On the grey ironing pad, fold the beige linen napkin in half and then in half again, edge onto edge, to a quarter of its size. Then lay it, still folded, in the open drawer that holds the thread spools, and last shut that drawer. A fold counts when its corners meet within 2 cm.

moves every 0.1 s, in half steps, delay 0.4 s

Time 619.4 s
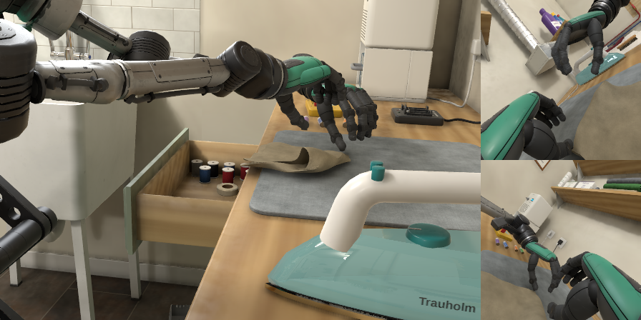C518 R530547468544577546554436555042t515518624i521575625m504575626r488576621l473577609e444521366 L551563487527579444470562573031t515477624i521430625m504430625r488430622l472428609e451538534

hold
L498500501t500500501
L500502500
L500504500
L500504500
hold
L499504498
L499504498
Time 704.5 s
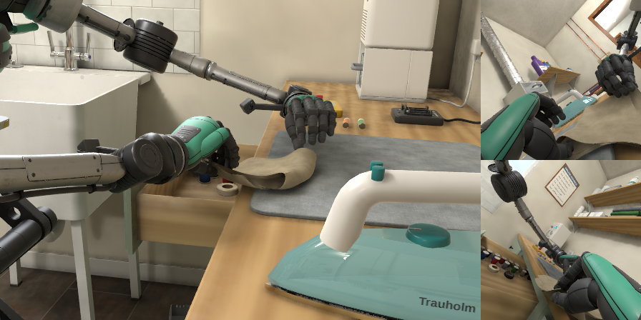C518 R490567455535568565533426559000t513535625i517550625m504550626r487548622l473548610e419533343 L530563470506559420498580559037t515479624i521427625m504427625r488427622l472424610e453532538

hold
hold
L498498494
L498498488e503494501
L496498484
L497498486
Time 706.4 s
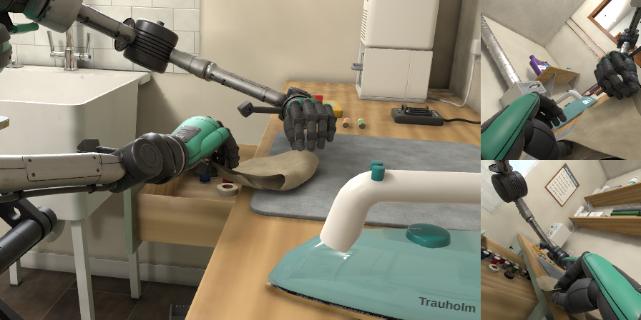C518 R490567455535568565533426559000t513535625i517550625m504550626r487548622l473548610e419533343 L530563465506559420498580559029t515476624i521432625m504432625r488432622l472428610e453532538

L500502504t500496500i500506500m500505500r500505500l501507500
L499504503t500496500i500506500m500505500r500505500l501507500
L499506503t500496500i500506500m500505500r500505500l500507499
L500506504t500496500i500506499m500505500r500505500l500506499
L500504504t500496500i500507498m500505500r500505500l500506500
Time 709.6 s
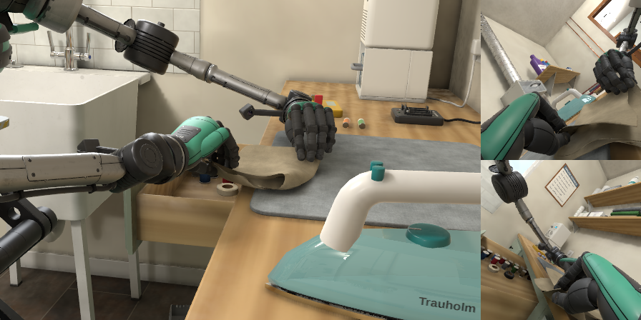C518 R490567455535568565533426559000t513535625i517550625m504550626r487548622l473548610e419533343 L531565468506560420498580560000t514465625i519452625m504451627r488453622l472451609e453532537

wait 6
L494496502
L488492502
L484494504
L484498504
L484500504
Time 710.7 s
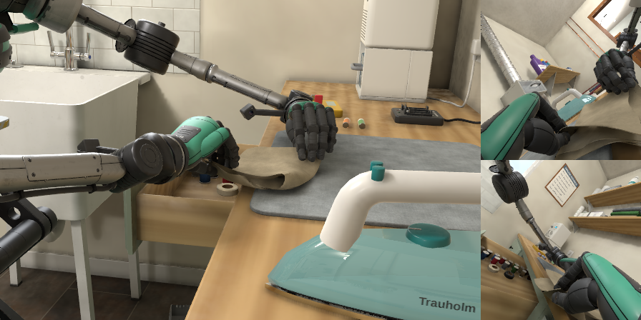C518 R490567455535568565533426559000t513535625i517550625m504550626r487548622l473548610e419533343 L531565467506560420498580560000t514465625i519452625m504451627r488453622l472451609e454532536

L484498504
hold
hold
hold
hold
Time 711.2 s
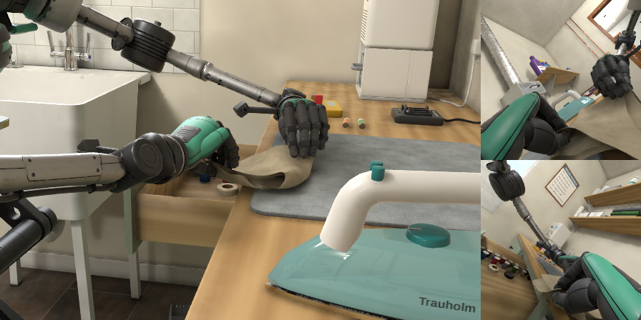C518 R490567455535568565533426559000t513535625i517550625m504550626r487548622l473548610e419533343 L527564468507560420498580560000t514465625i519452625m504451627r488453622l472451609e451532541

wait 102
L500500504
L501498508
L504498511
L504498511
L504498509
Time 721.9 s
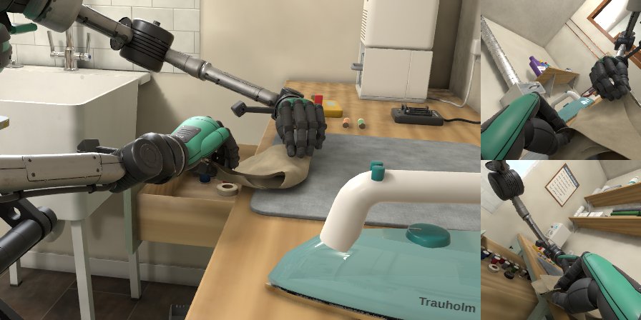C518 R490567455535568565533426559000t513535625i517550625m504550626r487548622l473548610e419533343 L526564468506560420498580560000t514465625i519452625m504451627r488453622l472451609e450532542

L501496508
L500498506
hold
L500500500
hold
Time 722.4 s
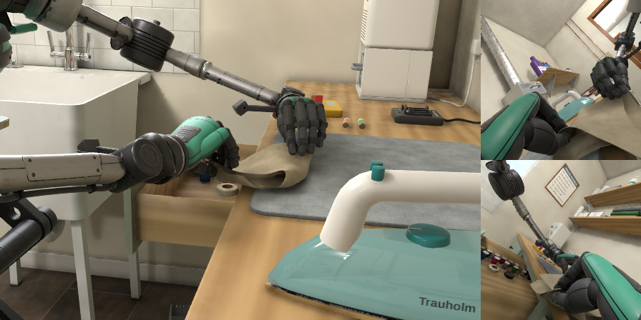C518 R490567455535568565533426559000t513535625i517550625m504550626r487548622l473548610e419533343 L527564471506559420498580559000t514465625i519452625m504451627r488453622l472451609e450531542

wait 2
L499496498
L501494497t503481493i501506497m501504496r499496500l499496501
L500494496t502496497i502490502m500490499r499489501l498486501
L499494496t501509499i502481501m500480501r499480501l499479501
L499494496t501512500i501478501m500485500r500484500l501485500
L501494497m500489499r501492499l501492499
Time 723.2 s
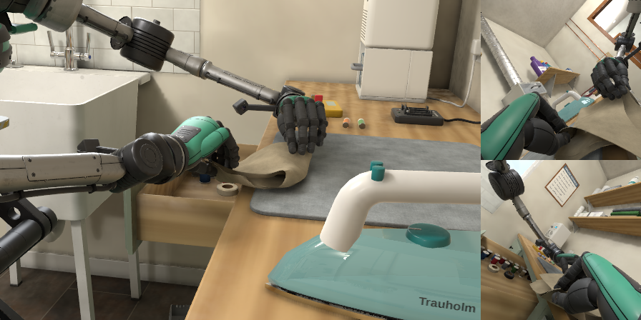C518 R490567455535568565533426559000t513535625i517550625m504550626r487548622l473548610e419533343 L527563471506559420498580559000t514465625i519452625m504451627r488453622l472451609e450531542

L500494496t500505500i500493499r501495499l501495499
L499494496
L499494496r500497500
L500494496
L500494496
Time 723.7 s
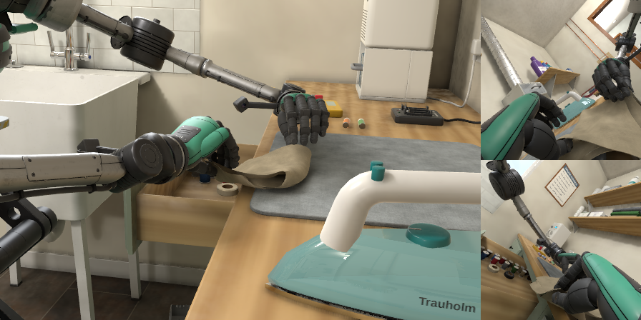C518 R490567455535568565533426559000t513535625i517550625m504550626r487548622l473548610e419533343 L527562471506559420498580559030t515476625i521430626m504432626r487433622l472431610e450531543

L500494500
L498498518
L498498539
L497494561
L498488569
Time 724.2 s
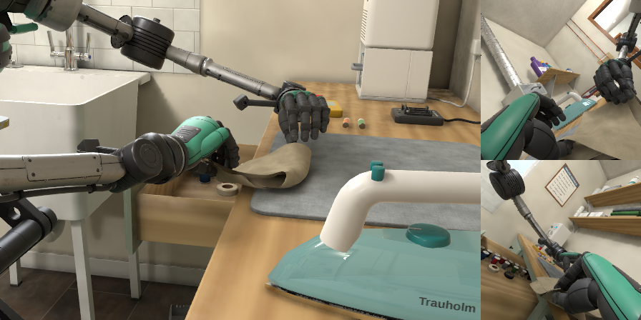C518 R490567455535568565533426559000t513535625i517550625m504550626r487548622l473548610e419533343 L527561469506560420498580559031t515476624i521430625m504430625r487430622l472427609e450530543

L499490548
hold
hold
hold
hold
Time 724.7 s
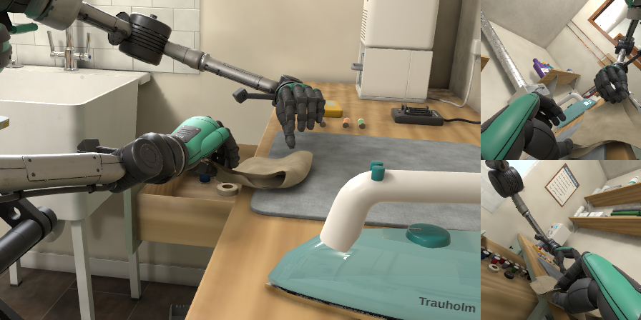C518 R490567455535568565533426559000t513535625i517550625m504550626r487548622l473548610e419533343 L527559480507559420498580559031t515476624i521430625m504430625r487430622l472427609e448529547

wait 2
L508496505502500499500
L517492511
L523490515504500500500
L523490515506500500500
L523488515506500500500
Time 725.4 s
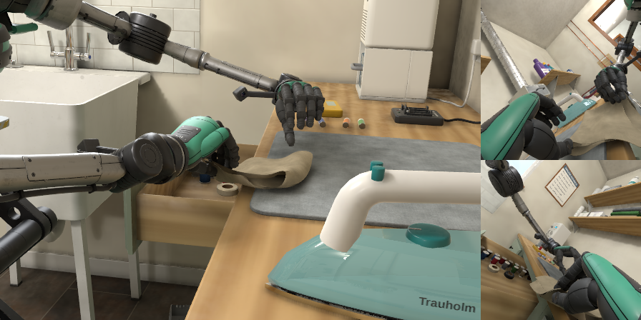C518 R490567455535568565533426559000t513535625i517550625m504550626r487548622l473548610e419533343 L526559483506559420498580559031t515476624i521430625m504430625r487430622l472427609e448528547

L523490515504500500500
L522492513504500500500
L519492510504500500500
L511496507
L503496503
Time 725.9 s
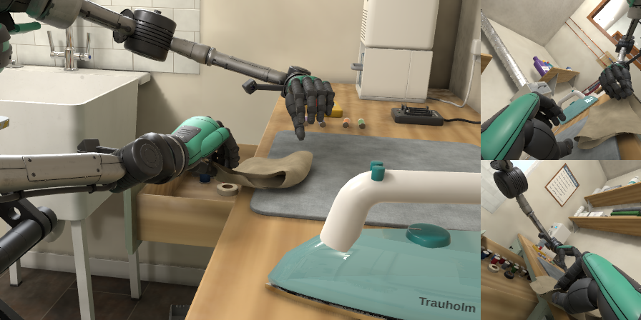C518 R490567455535568565533426559000t513535625i517550625m504550626r487548622l473548610e419533343 L532557486507562422498578562031t515476624i521430625m504430625r487430622l472427609e452526543

hold
hold
L495504491
L489510483502500499500
L485512478
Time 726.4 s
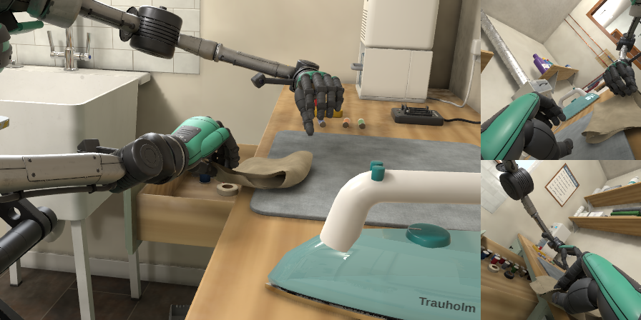C518 R490567455535568565533426559000t513535625i517550625m504550626r487548622l473548610e419533343 L535555489506564424498577564031t515476624i521430625m504430625r487430622l472427609e456525539

L485510478
L485510478
L485510478
L489510476502500499500
L492514478
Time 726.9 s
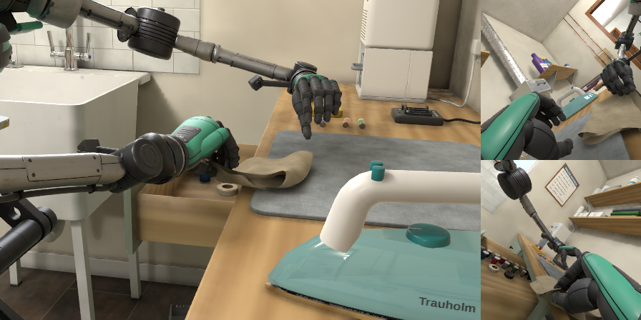C518 R490567455535568565533426559000t513535625i517550625m504550626r487548622l473548610e419533343 L534557486506565424498576565031t515476624i521430625m504430625r487430622l472427609e454525541

L493516477
L495516476
L496514478
L496514478
L495512476
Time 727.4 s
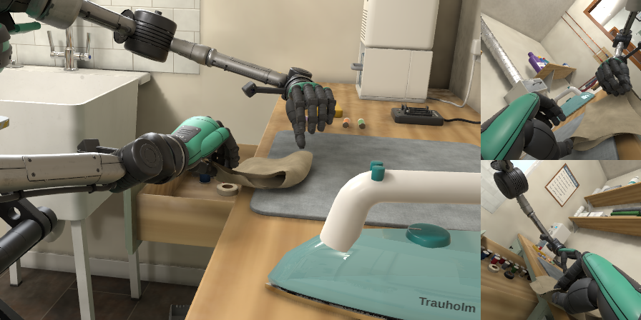C518 R490567455535568565533426559000t513535625i517550625m504550626r487548622l473548610e419533343 L531560480507566425498575566031t515476624i521430625m504430625r487430622l472427609e452527543

L496508478
hold
L499500496
hold
hold
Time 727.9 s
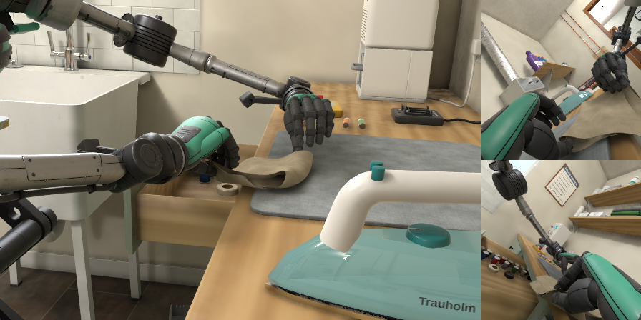C518 R490567455535568565533426559000t513535625i517550625m504550626r487548622l473548610e419533343 L530564474507566425498575566031t515476624i521430625m504430625r487430622l472427609e452529541

hold
L500492500
L499488503
L497488499
L496494491
L496498484
L496502484
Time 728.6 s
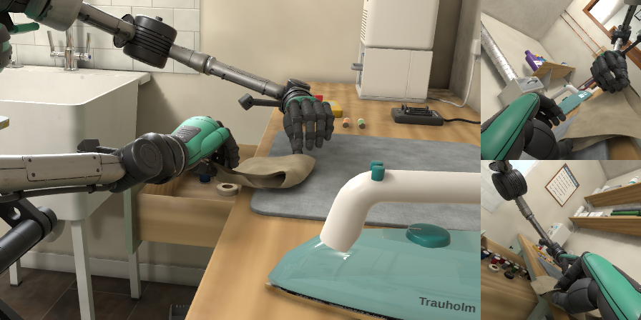C518 R490567455535568565533426559000t513535625i517550625m504550626r487548622l473548610e419533343 L530564472507566425498575566031t515476624i521430625m504430625r487430622l472427609e452529541

L496508489
L497510493
hold
hold
L500500500
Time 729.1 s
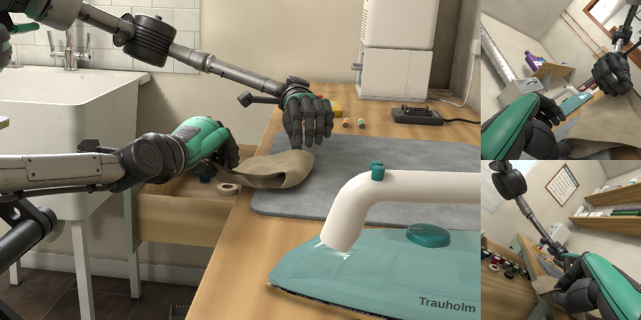C518 R490567455535568565533426559000t513535625i517550625m504550626r487548622l473548610e419533343 L529563470507566425498575566031t515476624i521430625m504430625r487430622l472427609e452529542

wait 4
L500502500
hold
L500504500t499501501
hold
L499504498
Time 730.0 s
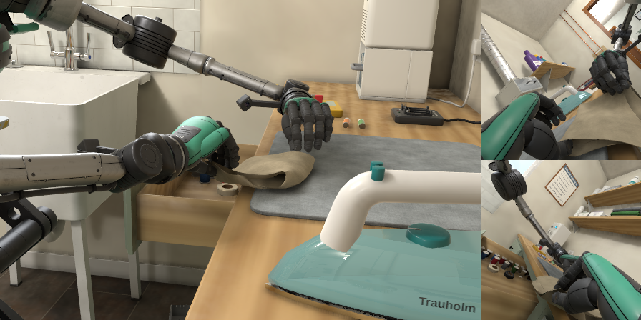C518 R490567455535568565533426559000t513535625i517550625m504550626r487548622l473548610e419533343 L529564469507566425498575566031t515476624i521430625m504430625r487430622l472427609e452530541

hold
L499504498
Lt500503500
hold
Lt500504500
Lt500505500
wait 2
